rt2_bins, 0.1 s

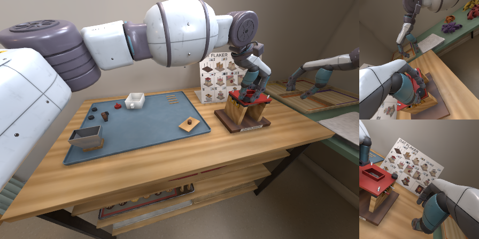R 704 -590 166, 11 5 -99, 99 11 11, 45, tips 22 25 153, 29 90 155, 6 91 154. L 676 -335 167, 0 0 -100, -20 98 0, 0, tips 7 -43 154, 38 -70 155, 9 -54 87. Camera 263 -9 401, 78 -8 -62, -11 -99 0

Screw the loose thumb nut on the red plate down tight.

0 128 128 128 128 128 128 158 128 128 128 128 128 128 128 128 128 128 128 128 128 128 128 255 126 129 129 130 127 129 128 128 128
